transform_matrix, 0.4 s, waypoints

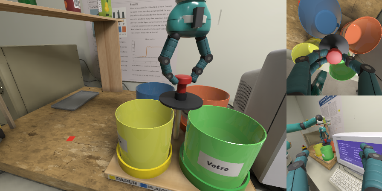R 346 -343 304, 54 84 -7, 83 -55 -14, 126, tips 0 -75 146, 12 74 147, -12 74 147. L 494 115 204, 1 -1 -100, 60 -80 2, 32, tips 0 26 145, 12 -23 146, -12 -23 146. Base. Head 30 23. Camera 188 47 283, 80 46 -39, 50 -86 0
right matrix: 0.153 0.826 0.543 0.346 -0.013 -0.548 0.837 -0.343 0.988 -0.135 -0.073 0.304; gripper: 0.126; thumb: 0.000 -0.075 0.146; index: 0.012 0.074 0.147; middle: -0.012 0.074 0.147
left matrix: 0.799 0.602 0.010 0.494 0.602 -0.799 -0.012 0.115 0.001 0.016 -1.000 0.204; gripper: 0.032; thumb: 0.000 0.026 0.145; index: 0.012 -0.023 0.146; middle: -0.012 -0.023 0.146
base: 0.000 0.000 0.000
head: 0.527 0.401

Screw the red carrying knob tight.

left matrix: 0.968 -0.252 0.011 0.493 -0.252 -0.968 -0.009 0.114 0.013 0.006 -1.000 0.205; gripper: 0.018; thumb: 0.000 0.005 0.138; index: 0.012 -0.008 0.142; middle: -0.012 -0.009 0.142
head: 0.528 0.400
